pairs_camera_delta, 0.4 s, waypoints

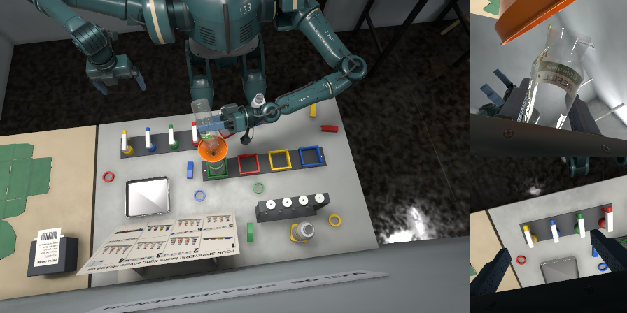R -351 -215 865, 1 34 94, 99 -12 3, 110. L -100 -91 807, -97 20 -16, 23 40 -89, 49. Base. Camera 1021, -1 -34 -94

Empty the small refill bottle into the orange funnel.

R: position x=+0 y=+0 z=+0 | L: position x=+2 y=+4 z=-1 rotation rx=+2.7 ry=-0.8 rz=+0.2 grip=-8 | base forward=-1 left=+0 turn_left=+0.0
